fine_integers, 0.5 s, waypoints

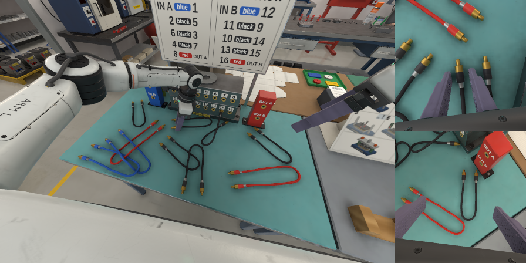R 446 -253 1106, 26 23 -94, 67 -75 0, 128. L 542 179 871, -8 29 -95, 96 28 1, 33. Base. Head 10 52. Camera 144 13 1359, 61 11 -79, 17 -98 0
44555,-25309,110624,-27836,-10633,-4945,12800,54175,17932,87124,-17322,-23146,-2694,3297,0,0,0,1757,9059

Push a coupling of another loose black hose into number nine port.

44560,-25312,110629,-27836,-10632,-4947,12800,54132,18136,86591,-17333,-23141,-2693,3298,-1,0,0,1751,9046
